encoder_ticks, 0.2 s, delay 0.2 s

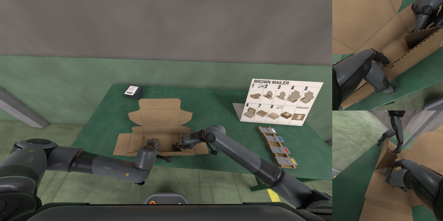R joints 4 50 -35 117 73 -53 -48, 409 -118 8, 2 14 -99, 16 98 14, 0, tips 36 77 95, 30 110 120, 6 40 65, -13 38 60. L joints 41 51 -97 127 0 -79 106, 372 60 21, -5 0 -100, -100 0 5, 71, tips 16 -3 123, 28 -90 125, 6 -90 125, -16 -90 121. Torso joints 764. Base. Head 0 49. Camera 127 -1 666, 66 0 -75, 0 -100 0
2091,2612,1647,3379,2880,1446,1497,0,36,77,95,30,110,120,6,40,65,-13,38,60,2514,2630,946,3496,2053,1150,3251,71,16,-3,123,28,-90,125,6,-90,125,-16,-90,121,764,0,0,2048,2047,2604

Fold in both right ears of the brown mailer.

2090,2612,1645,3382,2876,1446,1502,0,36,77,95,30,111,120,6,41,65,-13,38,60,2510,2632,947,3485,2081,1166,3247,66,17,-4,123,28,-89,125,6,-82,126,-16,-90,121,764,0,0,2048,2045,2605
